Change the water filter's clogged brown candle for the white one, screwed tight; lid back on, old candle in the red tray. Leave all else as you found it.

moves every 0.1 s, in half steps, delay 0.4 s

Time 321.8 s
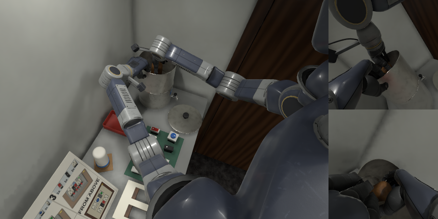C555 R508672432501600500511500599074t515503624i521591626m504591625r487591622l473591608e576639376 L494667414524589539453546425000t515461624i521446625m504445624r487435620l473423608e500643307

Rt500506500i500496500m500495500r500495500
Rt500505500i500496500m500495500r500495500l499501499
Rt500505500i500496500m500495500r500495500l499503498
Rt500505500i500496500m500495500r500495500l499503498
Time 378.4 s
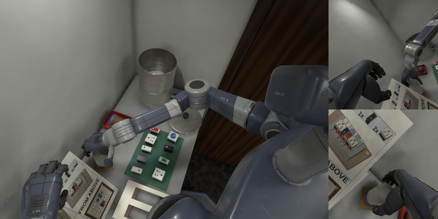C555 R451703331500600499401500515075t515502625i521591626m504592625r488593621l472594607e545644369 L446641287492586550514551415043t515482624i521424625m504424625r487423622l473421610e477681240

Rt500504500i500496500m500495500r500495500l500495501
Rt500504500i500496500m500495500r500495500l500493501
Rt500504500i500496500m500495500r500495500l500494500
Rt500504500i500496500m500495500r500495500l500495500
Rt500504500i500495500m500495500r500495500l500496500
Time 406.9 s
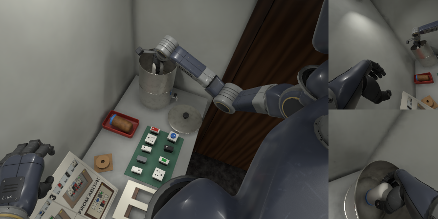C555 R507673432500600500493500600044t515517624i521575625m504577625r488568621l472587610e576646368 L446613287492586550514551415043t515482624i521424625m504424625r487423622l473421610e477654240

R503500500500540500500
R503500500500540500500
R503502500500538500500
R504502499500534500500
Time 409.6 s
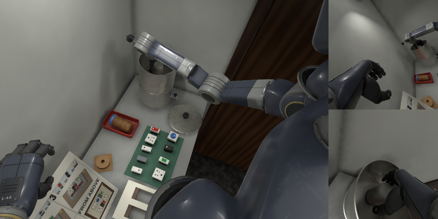C555 R508673433500600500558500581073t515503624i522590625m504591626r488591622l472597606e558634369 L446613287492586550514551415043t515482624i521424625m504424625r487423622l473421610e477654240

R503500498500478500500
R503500498500468500500
R503498498500462500500
R502498499500460500500
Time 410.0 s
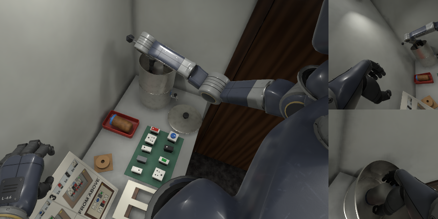C555 R508673433501600500557500582073t515503624i522590625m504591626r488591622l472593608e558635369 L446613287492586550514551415043t515482624i521424625m504424625r487423622l473421610e477654240

R502500499501462502500
R502500499500462503500e535518503
R502500499498462501500
R503500498500462500500
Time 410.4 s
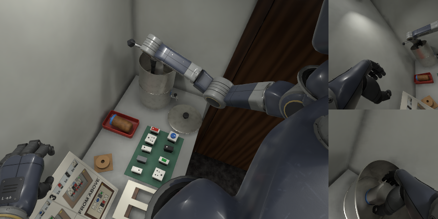C555 R508673432501600500534500594073t515503624i522590625m504591626r488591622l472593608e564640368 L446613287492586550514551415043t515482624i521424625m504424625r487423622l473421610e477654240

R502500496500462500500
R503498498500462500500
R503498498500462500500
R503498498498460501500
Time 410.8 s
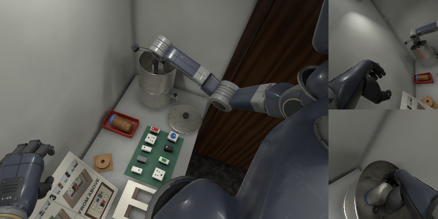C555 R507673432500600500505500600073t515503624i522590625m504591626r488591622l472593608e571644368 L446613287492586550514551415043t515482624i521424625m504424625r487423622l473421610e477654240

R503500498498460501500
R503500500501462502500
R502498499501462502500
R503496498500462500500
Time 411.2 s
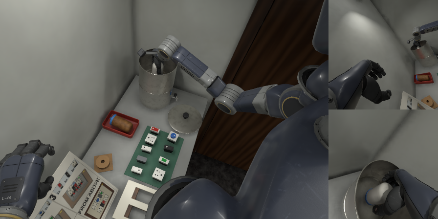C555 R507673432501600500476500597073t515503624i522590625m504591626r488591622l472593608e577647367 L446613287492586550514551415043t515482624i521424625m504424625r487423622l473421610e477654240

R503496498500462500500
R503498498498462501500
R503500498498462501500
R503498498500462500500
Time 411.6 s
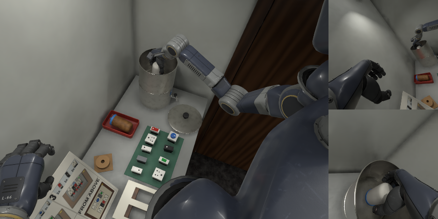C555 R507673431500600500448500586073t515503624i522590625m504591626r488591622l472593608e582648367 L446613287492586550514551415043t515482624i521424625m504424625r487423622l473421610e477654240

R503498498500462500500
R504498499500462500500
R504500499500460500500e509484521
R503500498498460501500
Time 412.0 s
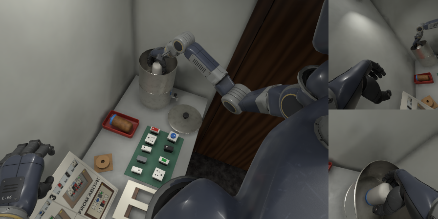C555 R507673431501600500426501567073t515503624i522590625m504591626r488591622l472593608e584648369 L446613287492586550514551415043t515482624i521424625m504424625r487423622l473421610e477654240

R503498498498462501500
R503498498500462500500
R503500498500462500500
R503498498500462500500
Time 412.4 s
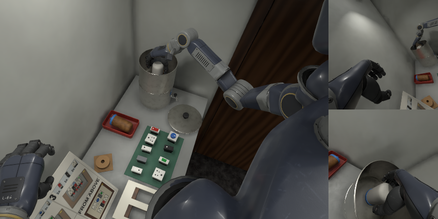C555 R508673431501600500409501542073t515503624i522590625m504591626r488591622l472593608e586646372 L446613287492586550514551415043t515482624i521424625m504424625r487423622l473421610e477654240

R503498498498466501500
R504498499500474503500
R504498499501484502500
hold
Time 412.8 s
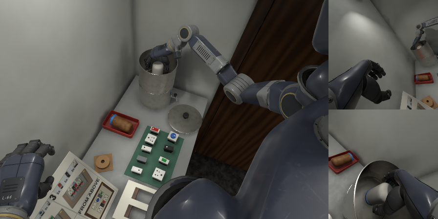C555 R508673430501600500401501515073t515503624i522590625m504591626r488591622l472593608e586642376 L446613287492586550514551415043t515482624i521424625m504424625r487423622l473421610e477654240

R502498499500498500500
hold
hold
Rt500505500i499495500m500495500r500496500l500495501
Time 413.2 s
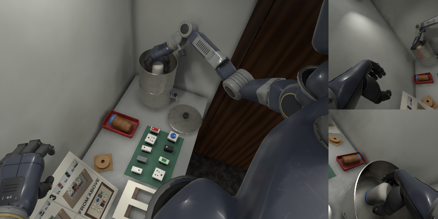C555 R508673431500600500400500498073t515503624i522590625m504591626r488591622l472593608e584638379 L446613287492586550514551415043t515482624i521424625m504424625r487423622l473421610e477654240

hold
Rt500505500i500495500m500495500r500496500l500494501
Rt500504500i500495500m500495500r500496500l500494500
Rt499504500i500495500m500495500r500496500
Rt499504500i500495500m500495500r500495500l500496500
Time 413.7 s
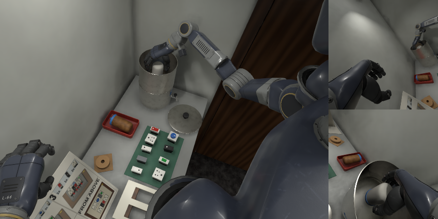C555 R508673431500600500400500497071t515504624i521589625m504590626r488590622l472591609e584638379 L446613287492586550514551415043t515482624i521424625m504424625r487423622l473421610e477654240

Rt500504500i500495500m500495500r500495500l500495500
Rt500504500i500495500m500495500r500495500l500495500
Rt500504500i500495500m500495500r500495500l500495500
Rt500504500i500495500m500494500r500495500l500495500
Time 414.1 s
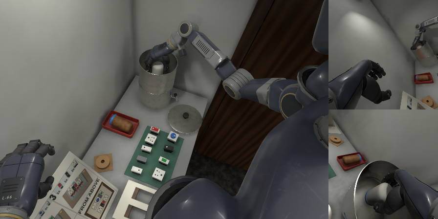C555 R508673431500600500400500497058t515510624i521582625m504583626r488584622l472583609e584638379 L446613287492586550514551415043t515482624i521424625m504424625r487423622l473421610e477654240

Rt500506499i500497499m500498499r500493500
Rt501521496i500490498m500495498
Rt503536491i499483496m500491497
Rt503539488i499480495m500488497
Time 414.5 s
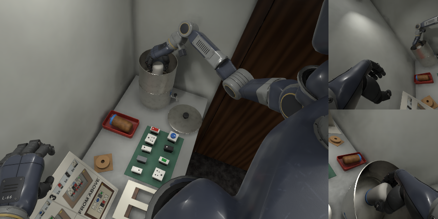C555 R508673431500600500400500497049t515513624i521577625m504577626r488578622l472577609e584638379 L446613287492586550514551415043t515482624i521424625m504424625r487423622l473421610e477654240

Rt503539488i499478495m501486497r500498500l500498500
Rm501485496r500497500
hold
Ri499477494
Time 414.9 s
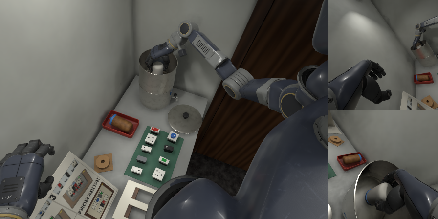C555 R508673431500600500400500497046t515516624i521575625m504577625r488572622l472573609e584638379 L446613287492586550514551415043t515482624i521424625m504424625r487423622l473421610e477654240

hold
R500500497500504500500t503539487r500496499
R500500497500512500500
R500500497500522500500
R499500498500532500500r500499499
R499498498500538500500
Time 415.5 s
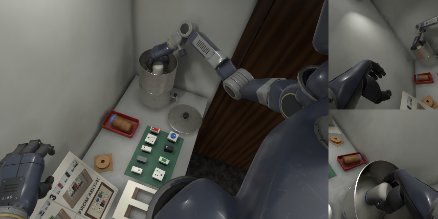C555 R508673430500600500400500497044t515517624i521575625m504576626r488569622l472571609e584638379 L447613287492586550514551415043t515482624i521424625m504424625r487423622l473421610e477654240

R499498498500540500500
R499500498500538500500r501495499
R500500500500538500500
R500500500500538500500
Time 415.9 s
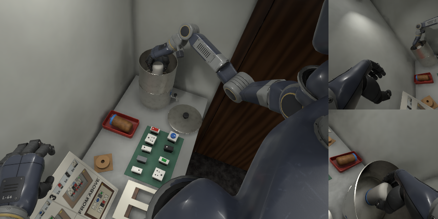C555 R508673431500600500401500513044t515517624i521575625m504576626r487568622l472571609e586641376 L447613287492586550514551415043t515482624i521424625m504424625r487423622l473421610e477654240

R500500500502538499500r500498499
R499500498502540499500
R499498498500540500500
R500498500500538500500r500496499e493502495
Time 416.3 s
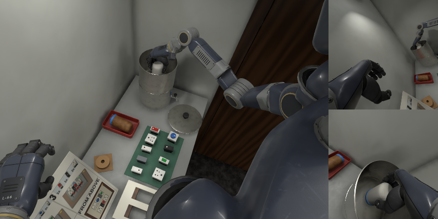C555 R508673431500600499409500541044t515517624i521575625m504576626r488568621l472571609e586645372 L447613287492586550514551415043t515482624i521424625m504424625r487423622l473421610e477654240

R500500500500538500500
R500500500500538500500
R500500500500540500500
R501500502500540500500
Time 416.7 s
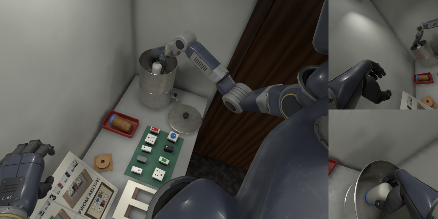C555 R508673431500600500425500566044t515517624i521575625m504577626r487569621l472571609e585648369 L447613287492586550514551415043t515482624i521424625m504424625r487423622l473421610e477654240

R500500500500538500500t503539487r501498500
R500500500502538499500
R501500502500538500500
R501500502500538500500
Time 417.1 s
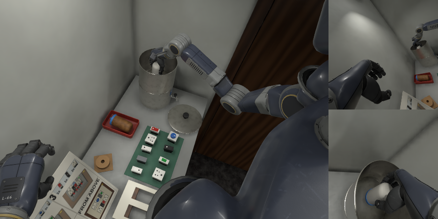C555 R507673431500600500448500585044t515517624i521575625m504576626r487568621l472571609e583648368 L447613287492586550514551415043t515482624i521424625m504424625r487423622l473421610e477654240

R501500502500540500500
R501500502500540500500
R501500502499538498500
R501500502499538498500
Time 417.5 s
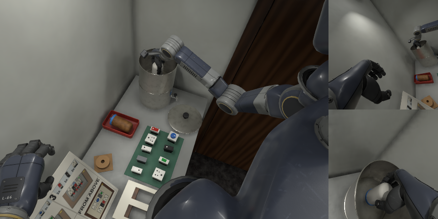C555 R507673432500600500474500597044t515517624i521575625m504577626r488569622l472571609e578647367 L447613287492586550514551415043t515482624i521424625m504424625r487423622l473421610e477654240

R501500502500540500500
R501500502500540500500
R501500502500538500500
R503502500500538500500
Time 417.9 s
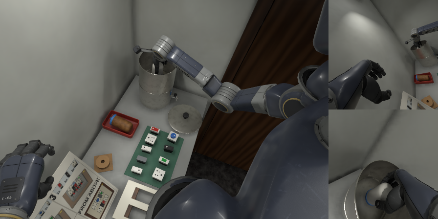C555 R507673432500600500504500600044t515517624i521575625m504577626r488569622l472571609e572645368 L446613287492586550514551415043t515482624i521424625m504424625r487423622l473421610e477654240

R503502500500538500500
R503502500500534500500
R503502500500526500500
R502502499499516498500
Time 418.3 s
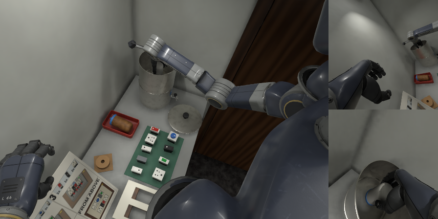C555 R507673432500600500529500596044t515517624i521575625m504577626r488569622l472571609e565640368 L446613287492586550514551415043t515482624i521424625m504424625r487423622l473421610e477654240

R502502499499508498500
hold
hold
Rt502530492i499483496m501488497r500498500
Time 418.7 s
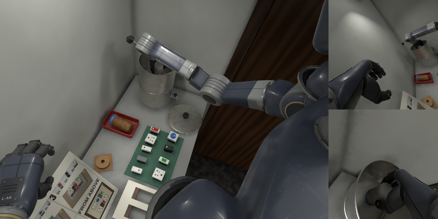C555 R507673433500600500555500583044t515517624i521575625m504577626r488569622l472571609e559635369 L446613287492586550514551415043t515482624i521424625m504424625r487423622l473421610e477654240

Rt500510498i500494499m500496499r500499500
Rt500499500i500501500m500501500r500501500l500501500
Rt500498500i500502500m500502500r500502500l500503500
Rt500497500i500503500m500503500r500504500l500504500
Rt500497500i500504500m500504500r500505500l500505500
Rt500489500i500512500m500511500r500517499l500515500
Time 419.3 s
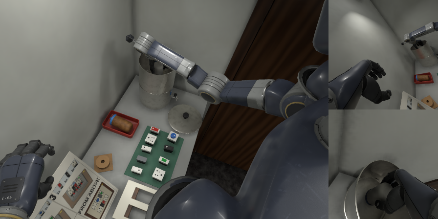C555 R507673433501600500558500581046t515516624i521576625m504577626r487569622l472571609e557634369 L446613287492586550514551415043t515482624i521424625m504424625r487423622l473421610e477654240

Rt500488500i500513500m500512500r500518500l500517499
Rt500492500i500508500m500507500
hold
hold
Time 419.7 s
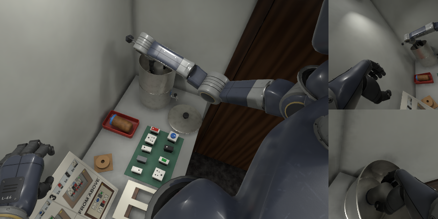C555 R507673433501600500558500581054t515512624i521580625m504582626r487574622l472577609e557634369 L446613287492586550514551415043t515482624i521424625m504424625r487423622l473421610e477654240

hold
R503498500500492500500
R503498500500482500500e519512505
R503498498500472503500
R503500498498466501500
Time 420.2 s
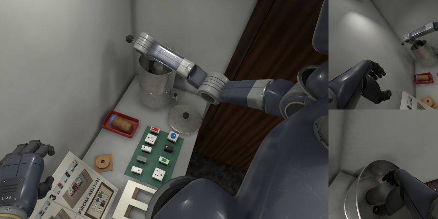C555 R507673433501600500558500581074t514502624i521591625m504591626r487591622l472593608e557634369 L446613287492586550514551415043t515482624i521424625m504424625r487423622l473421610e477654240

R502498499500462500500
R502498499500460500500
R503498498500460500500
R500498497501462502500
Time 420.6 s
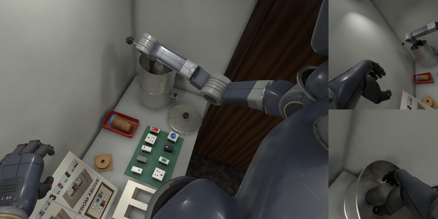C555 R507673433500600500548500588074t515502624i521591625m504591626r487591622l472593608e561637369 L446613287492586550514551415043t515482624i521424625m504424625r487423622l473421610e476654240

R502500499501462502500
R503500498498462501500
R503500498498462501500
R502498499500462500500
